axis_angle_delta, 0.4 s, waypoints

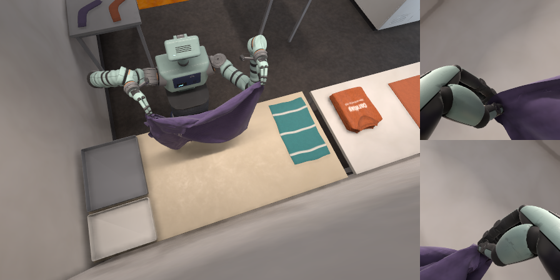R 484 -237 662, 79 21 -58, 56 15 82, 0, tips 15 39 102, 18 44 105, 6 43 104. L 483 282 671, 81 -14 -57, -56 9 -82, 0, tips 16 -36 103, 19 -48 106, 7 -45 105. Base. Camera 937 -126 1430, -32 12 -94, 29 96 3

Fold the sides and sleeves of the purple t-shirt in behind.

right position: -0.5 -0.7 0.1; rotation: -0.23 0.97 0.11 3.5; thumb: 0.2 2.7 -1.7; index: -0.2 -2.0 -1.2; middle: -0.1 -0.8 -0.4
left position: -0.4 1.0 0.1; rotation: 0.24 0.97 0.01 4.1; thumb: 0.1 -2.8 -1.7; index: -0.3 2.4 -1.3; middle: -0.3 1.1 -0.6
base: 0.0 0.0 0.0
